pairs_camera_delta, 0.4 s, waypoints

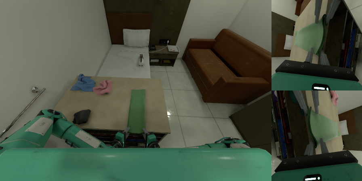R 58 296 650, -33 -28 90, 3 -96 -28, 24. L -53 291 653, 42 -24 88, -3 96 28, 24. Base. Head 0 50. Camera 1505, 0 -64 -77

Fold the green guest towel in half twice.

R: position x=+0 y=+1 z=-1 | L: position x=-1 y=+1 z=-1 | base forward=+0 left=+0 turn_left=+0.0
